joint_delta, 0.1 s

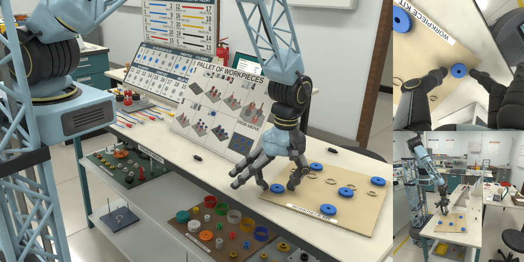R joints 74 51 32 112 -49 33 -140, 456 -451 34, -1 2 -100, -67 75 2, 50, tips 0 -37 176, 30 125 157, 0 35 178, -30 125 157. Torso joints 582. Base. Camera -310 -841 566, 68 62 -41, 67 -74 -1

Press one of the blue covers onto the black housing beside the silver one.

R499501499500499498501499t500500500i500500501m500500500r500500501 B500500500
